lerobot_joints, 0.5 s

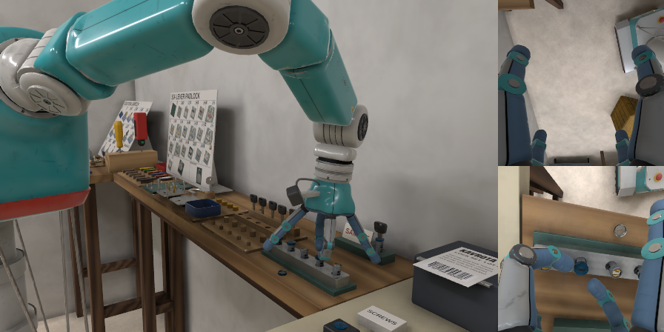R joints 52 105 -78 105 105 -63 -30, 315 -545 35, -9 8 -99, 79 61 -2, 24, tips 0 -19 111, 87 0 116, 0 19 111, -88 0 115. L joints 70 126 -63 123 -65 86 -49, 269 502 236, 0 0 -100, 42 -91 0, 126, tips 0 73 123, 73 0 123, 0 -73 123, -73 0 123. Torso joints 405. Base. Camera -240 -864 294, 75 64 -18, 65 -76 0
{"right_j1.pos": 52.3, "right_j2.pos": 104.6, "right_j3.pos": -78.3, "right_j4.pos": 105.2, "right_j5.pos": 105.4, "right_j6.pos": -62.9, "right_j7.pos": -29.5, "right_grip.pos": 19, "right_thumb_x.pos": 0.0, "right_thumb_y.pos": -19.1, "right_thumb_z.pos": 110.8, "right_index_x.pos": 86.9, "right_index_y.pos": 0.0, "right_index_z.pos": 116.1, "right_middle_x.pos": 0.0, "right_middle_y.pos": 18.7, "right_middle_z.pos": 110.8, "right_ring_x.pos": -88.5, "right_ring_y.pos": 0.0, "right_ring_z.pos": 115.1, "left_j1.pos": 70.2, "left_j2.pos": 126.0, "left_j3.pos": -63.3, "left_j4.pos": 123.2, "left_j5.pos": -64.7, "left_j6.pos": 86.3, "left_j7.pos": -48.6, "left_grip.pos": 100, "left_thumb_x.pos": 0.0, "left_thumb_y.pos": 72.6, "left_thumb_z.pos": 123.2, "left_index_x.pos": 72.7, "left_index_y.pos": 0.0, "left_index_z.pos": 123.3, "left_middle_x.pos": 0.0, "left_middle_y.pos": -72.8, "left_middle_z.pos": 123.1, "left_ring_x.pos": -72.8, "left_ring_y.pos": 0.0, "left_ring_z.pos": 123.1, "t1.pos": 404.6, "forward.pos": 0.0, "left.pos": 0.0, "turn_left.pos": 0.0}

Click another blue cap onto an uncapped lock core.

{"right_j1.pos": 52.7, "right_j2.pos": 105.1, "right_j3.pos": -77.9, "right_j4.pos": 105.4, "right_j5.pos": 105.7, "right_j6.pos": -63.7, "right_j7.pos": -29.6, "right_grip.pos": 22, "right_thumb_x.pos": 0.0, "right_thumb_y.pos": -19.9, "right_thumb_z.pos": 110.8, "right_index_x.pos": 93.6, "right_index_y.pos": 0.0, "right_index_z.pos": 110.4, "right_middle_x.pos": 0.0, "right_middle_y.pos": 20.0, "right_middle_z.pos": 110.9, "right_ring_x.pos": -95.5, "right_ring_y.pos": 0.0, "right_ring_z.pos": 109.3, "left_j1.pos": 70.2, "left_j2.pos": 126.0, "left_j3.pos": -63.3, "left_j4.pos": 123.2, "left_j5.pos": -64.7, "left_j6.pos": 86.3, "left_j7.pos": -48.6, "left_grip.pos": 100, "left_thumb_x.pos": 0.0, "left_thumb_y.pos": 72.7, "left_thumb_z.pos": 123.1, "left_index_x.pos": 72.4, "left_index_y.pos": 0.0, "left_index_z.pos": 122.7, "left_middle_x.pos": 0.0, "left_middle_y.pos": -72.8, "left_middle_z.pos": 123.1, "left_ring_x.pos": -72.8, "left_ring_y.pos": 0.0, "left_ring_z.pos": 123.1, "t1.pos": 404.6, "forward.pos": 0.0, "left.pos": 0.0, "turn_left.pos": 0.0}
